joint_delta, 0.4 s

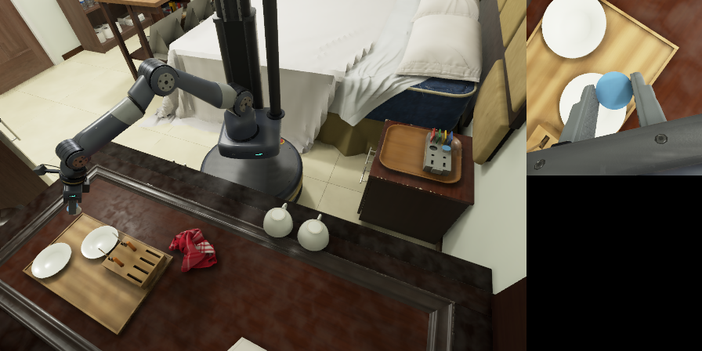R joints 41 56 45 -14 51 27, 575 -495 283, 24 -44 -86, -88 -48 1, 35. Torso joints 165. Base. Camera 1048 239 996, -65 -11 -75, -8 99 -8

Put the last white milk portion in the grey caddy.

R499499501499500501495 B509536500
